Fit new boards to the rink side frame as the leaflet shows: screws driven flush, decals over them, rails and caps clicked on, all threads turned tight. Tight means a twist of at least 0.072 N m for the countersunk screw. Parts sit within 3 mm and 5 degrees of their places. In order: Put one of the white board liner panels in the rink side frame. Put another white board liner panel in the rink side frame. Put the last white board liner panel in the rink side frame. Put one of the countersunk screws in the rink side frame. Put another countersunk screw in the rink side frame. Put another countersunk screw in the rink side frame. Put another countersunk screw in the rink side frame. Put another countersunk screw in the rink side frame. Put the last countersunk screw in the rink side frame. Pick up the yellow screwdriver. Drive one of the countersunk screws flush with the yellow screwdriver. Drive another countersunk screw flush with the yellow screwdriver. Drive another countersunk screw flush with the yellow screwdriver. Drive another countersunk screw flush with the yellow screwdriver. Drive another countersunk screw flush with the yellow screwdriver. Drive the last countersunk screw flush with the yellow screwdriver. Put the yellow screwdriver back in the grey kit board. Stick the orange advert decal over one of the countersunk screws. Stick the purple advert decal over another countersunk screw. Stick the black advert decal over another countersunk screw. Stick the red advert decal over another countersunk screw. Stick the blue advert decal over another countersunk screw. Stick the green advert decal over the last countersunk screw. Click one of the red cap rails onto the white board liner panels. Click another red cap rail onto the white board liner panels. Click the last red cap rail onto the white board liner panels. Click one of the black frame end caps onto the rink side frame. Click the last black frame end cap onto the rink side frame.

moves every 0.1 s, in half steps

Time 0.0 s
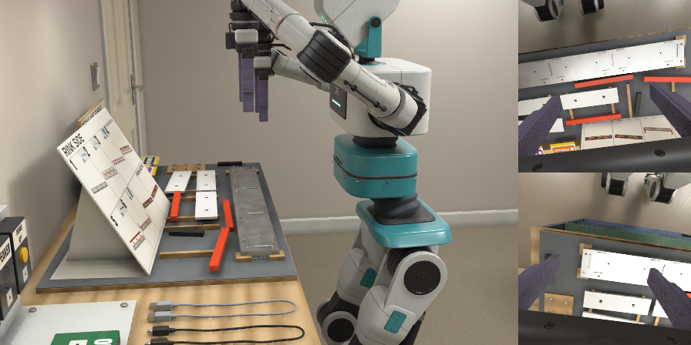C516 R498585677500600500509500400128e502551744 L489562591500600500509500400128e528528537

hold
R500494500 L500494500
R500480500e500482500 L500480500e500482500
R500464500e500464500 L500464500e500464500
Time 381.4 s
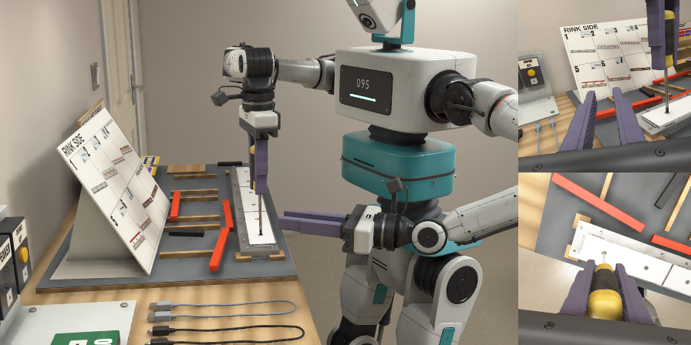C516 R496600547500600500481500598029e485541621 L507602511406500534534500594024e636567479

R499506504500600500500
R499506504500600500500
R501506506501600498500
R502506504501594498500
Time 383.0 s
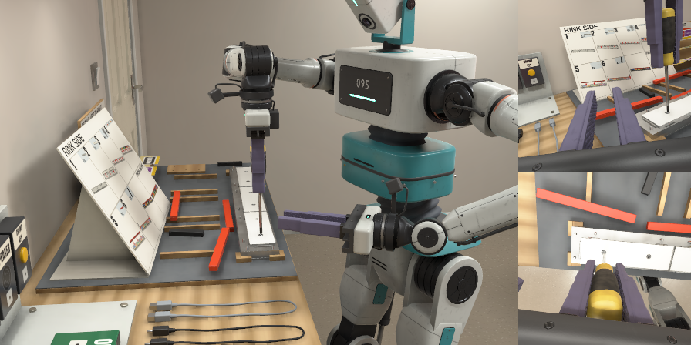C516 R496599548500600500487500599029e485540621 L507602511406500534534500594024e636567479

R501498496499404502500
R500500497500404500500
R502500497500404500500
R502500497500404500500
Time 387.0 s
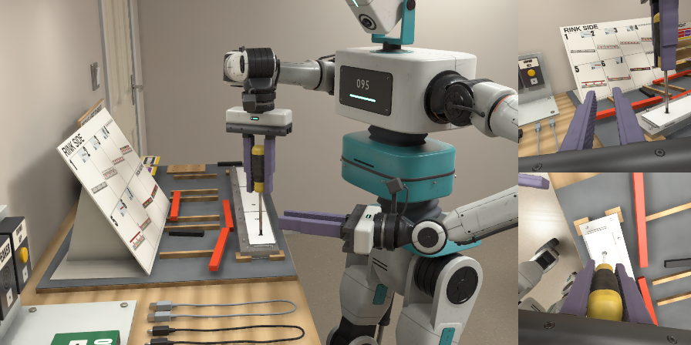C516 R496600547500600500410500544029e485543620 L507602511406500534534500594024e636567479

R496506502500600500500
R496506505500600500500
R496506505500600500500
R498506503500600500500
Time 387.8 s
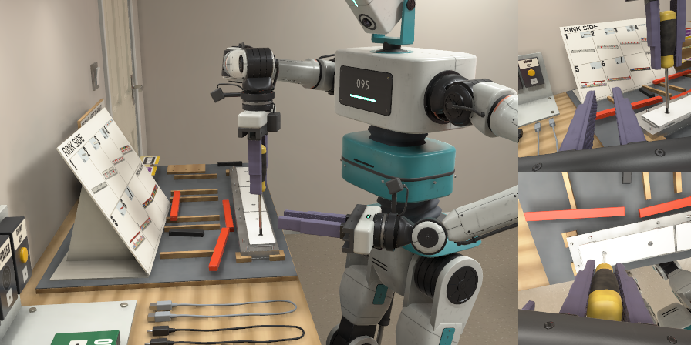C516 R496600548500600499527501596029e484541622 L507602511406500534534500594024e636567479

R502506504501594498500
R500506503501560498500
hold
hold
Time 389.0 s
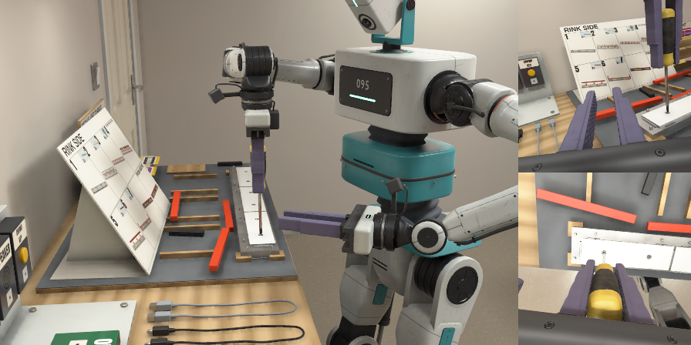C516 R496599547500600500488500599029e485541621 L507602511406500534534500594024e636567479

R502498497500404500500
R501498496500404500500
R501500496500404500500
R502500497500404500500
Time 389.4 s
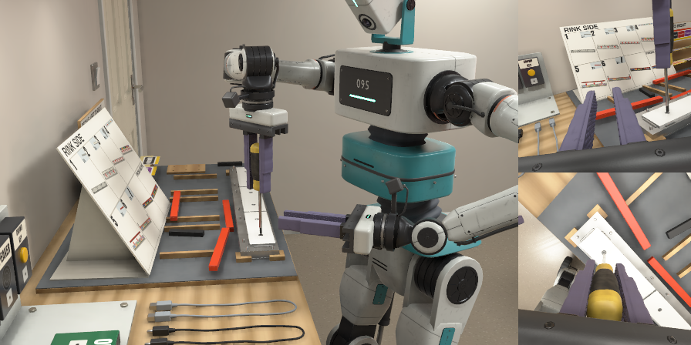C516 R496599547500600501425500566029e485542620 L507602511406500534534500594024e636567479

R503500500500404500500
R503500500500404500500
R504500498498404499500
R506500499498404499500
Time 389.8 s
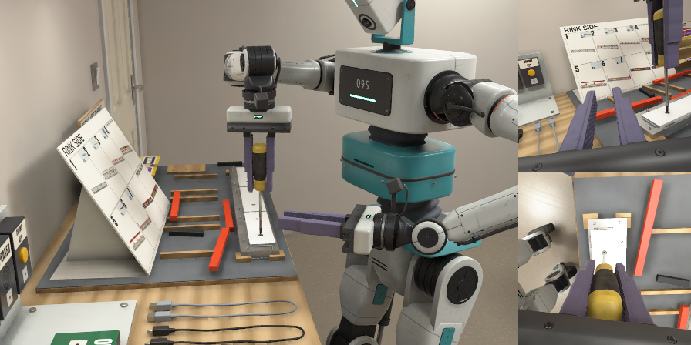C516 R497599546500600500400500500029e485543620 L507602511406500534534500594024e636567479

R504500501500404500500
R503500502500404500500
R503500502500404500500
R502500501500404500500
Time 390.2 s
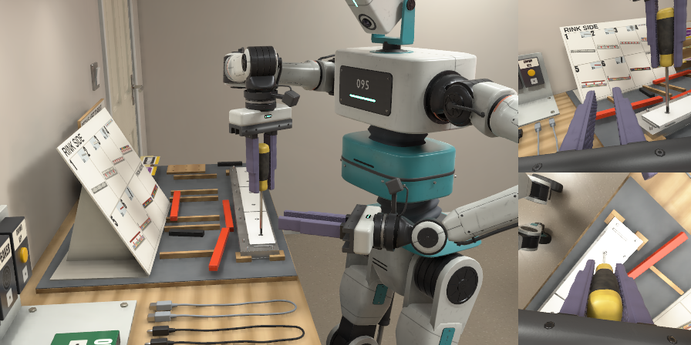C516 R497599547500600500425500433029e485544620 L507602511406500534534500594024e636567479

R502498501500404500500
R502498504500404500500
R502500504500404500500
R502500504500404500500
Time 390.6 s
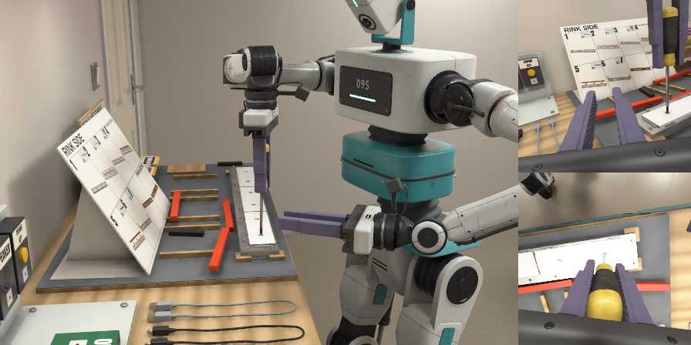C516 R498599547500600500488500401029e485545620 L507602511406500534534500594024e636567479

R500500503500404500500
R499500504502404501500
R499500504502404501500
R499500504500404500500
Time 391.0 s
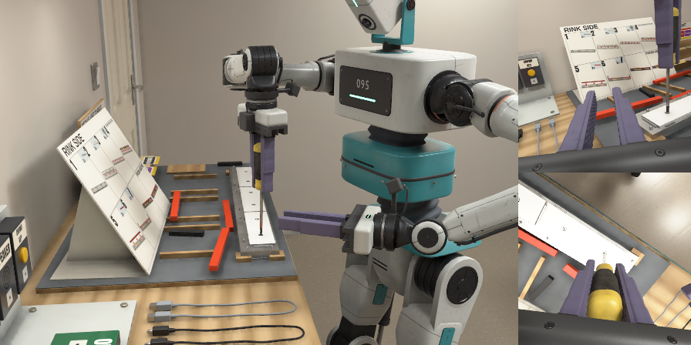C516 R498599548500600500557500418029e484545621 L507602511406500534534500594024e636567479

R498500503500410500500
R499504502500444500500
R500508500500486500500
R501508498500538500500
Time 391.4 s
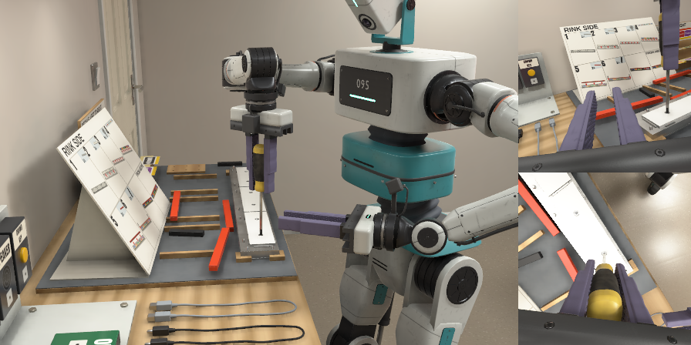C516 R497600548500600500578500437029e484546621 L507602511406500534534500594024e636567479

R502506497500578500500
R502506497500596500500
R502506497501600498500
R501506496501600498500
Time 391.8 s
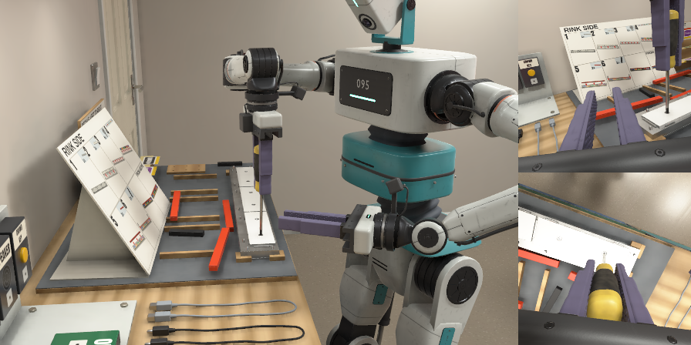C516 R498600548500600500519500402029e484546621 L507602511406500534534500594024e636567479

R500506497500600500500
R500506497500600500500
R498506496498600499500
R497506498500600500500
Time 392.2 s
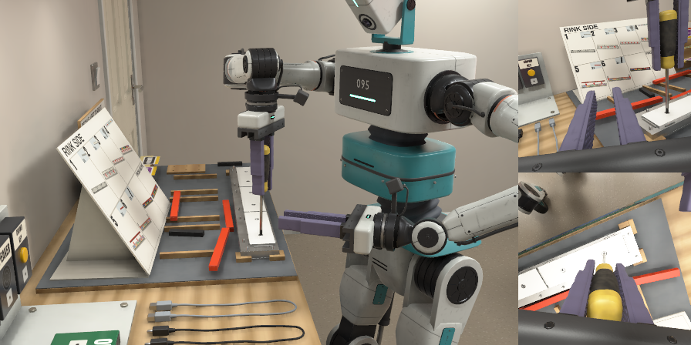C516 R498600547500600500456500410029e485545620 L507602511406500534534500594024e636567479

R497506498500600500500
R497506498500600500500e500504500
R496506499500600500500
R496506499500600500500
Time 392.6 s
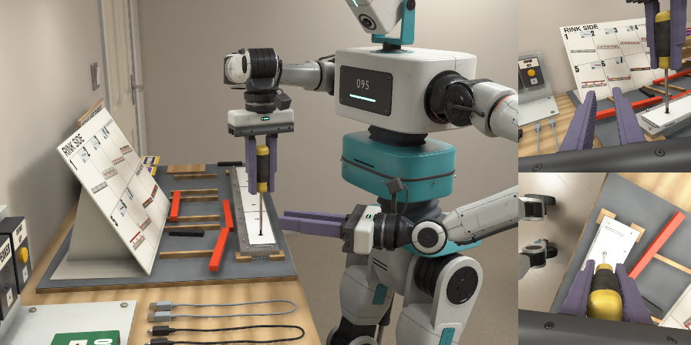C516 R497600546500600500404500472029e485545620 L507602511406500534534500594024e636567479

R496506499500600500500
R494506501500600500500
R494506501500600500500
R496506502500600500500
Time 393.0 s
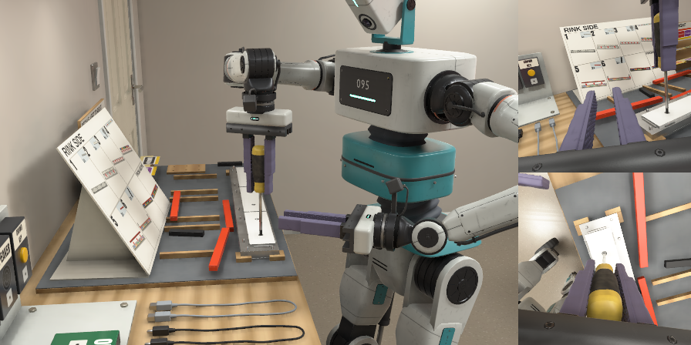C516 R496600546500600500410500543029e485544620 L507602511406500534534500594024e636567479

R495506504500602500500
R496506505500602500500
R496506505500600500500
R498506503500600500500
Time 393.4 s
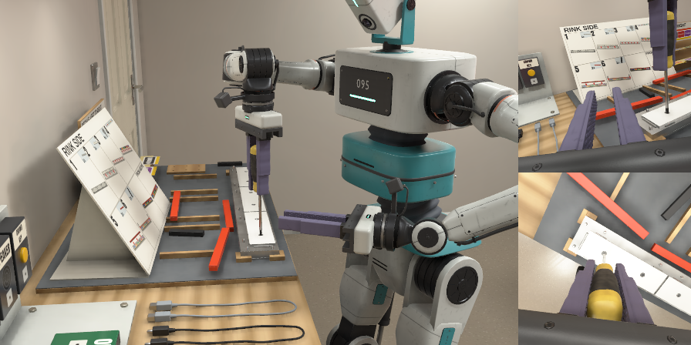C516 R496600547500600499463500593029e484543621 L507602511406500534534500594024e636567479

R499506504501600498500
R499506504501600498500
R501506506502600501500e499502502
R502506504502600501500
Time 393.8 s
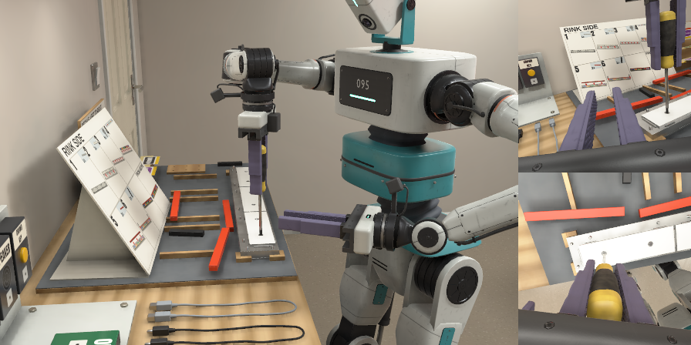C516 R496600548499600500535501594029e484542622 L507602511406500534534500594024e636567479

R502506504501594498500
R500506503501560498500
R499506502501524498500
hold
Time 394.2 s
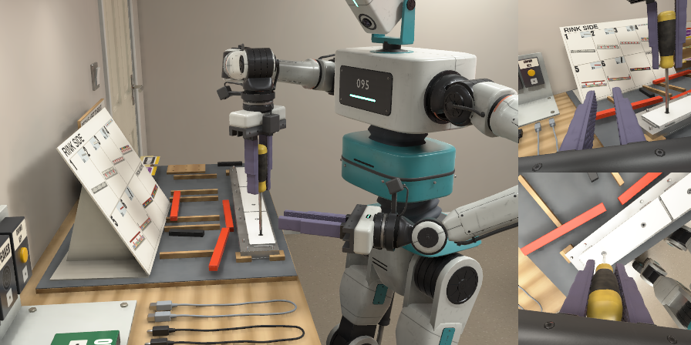C516 R496600548500600500565500576029e484542622 L507602511406500534534500594024e636567479

hold
R496484502500500500500
R489466505500494500500 L498500503
R473460510502482501500 L486500522
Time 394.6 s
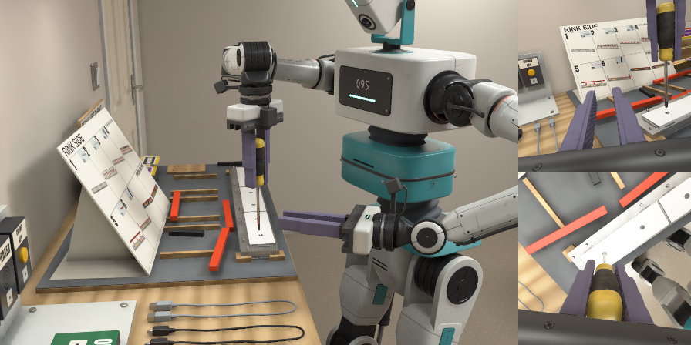C516 R495597549500600500563500577029e484540623 L506602511406500534534500594024e636567479

R461476513502472501500 L474500543
R452482512500468500500 L461500560
R452484512500466500500 L452500572
R455484514500466500500 L451500578
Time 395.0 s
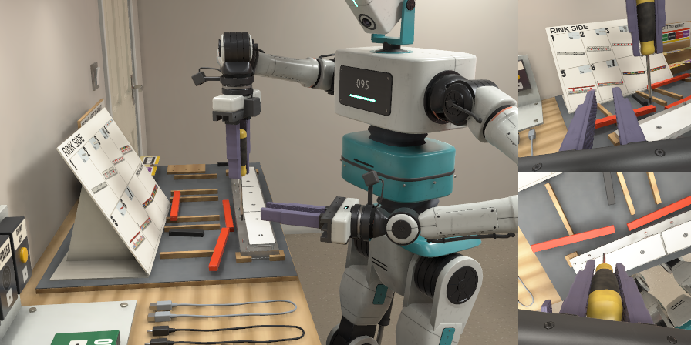C516 R484592552500600500541500591029e483539625 L497602525406500534534500594024e632583483

R455484514500466500500 L451500578
R456486513500466500500 L452500576
R457488511500470500500 L452500576
R467490508499476502500 L453500575
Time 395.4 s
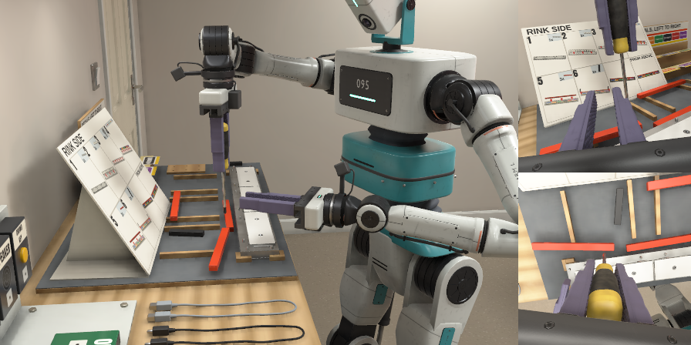C516 R475589554501600500518500598029e483538627 L486602542406500534534500594024e623607495

R478492506499484502500 L456500570
R489494505500492500500 L465500554
L478500536
R501500498 L489500519
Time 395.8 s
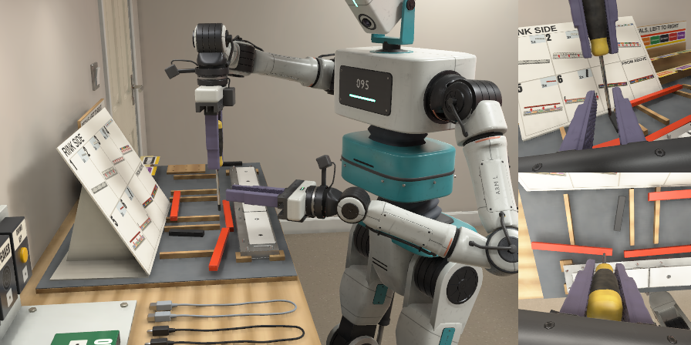C516 R473588555500600500513500599029e482537628 L480602553406500534534500594024e614619509

hold
hold
hold
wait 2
L501500498502498501500
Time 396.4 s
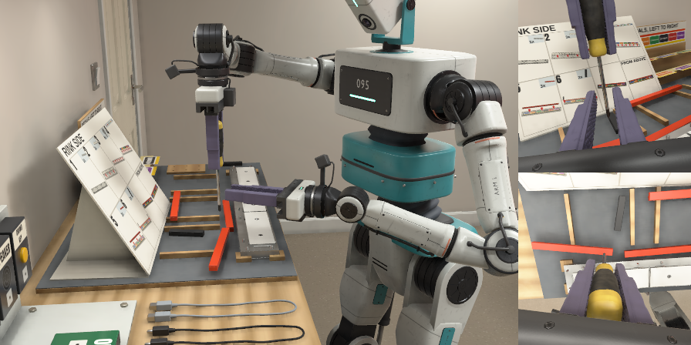C516 R473588555500600500513500599029e482538627 L479602553406500534534500594024e613620509

hold
L500500500500500500500
L500500500
hold
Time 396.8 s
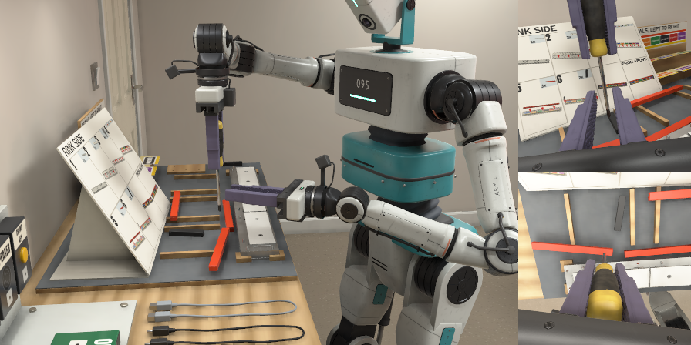C516 R473588555500600500513500599029e482538627 L479602553406500533533500594024e613620510

hold
hold
L489500505
L477500508
L472500512
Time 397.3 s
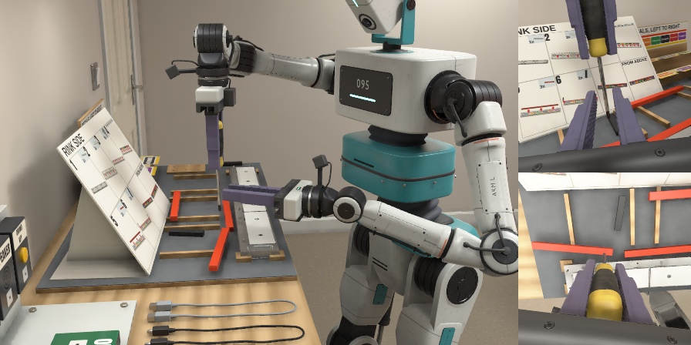C516 R473588555500600500513500599029e482538627 L478602553406500533533500594024e611621511

L473500510
L476500509
L478500506
L486500505
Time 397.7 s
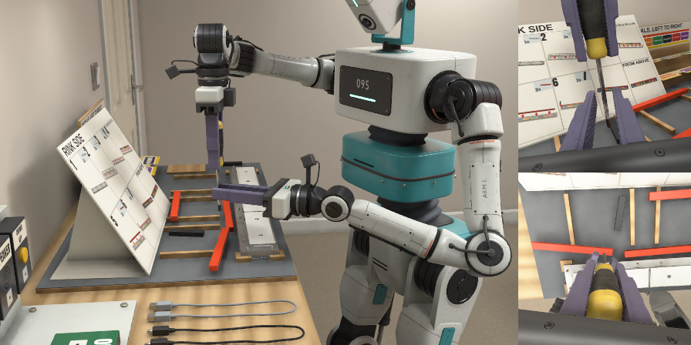C516 R473588555500600500513500599029e482538627 L472602556406500533533500594024e605623514

hold
hold
L503500500500500500476
hold
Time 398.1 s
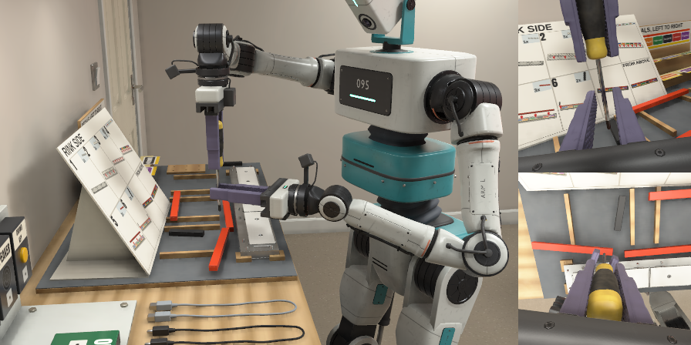C516 R473588555500600500513500599029e482538627 L471602556406500533533500594024e604623514

L500500500
hold
hold
hold
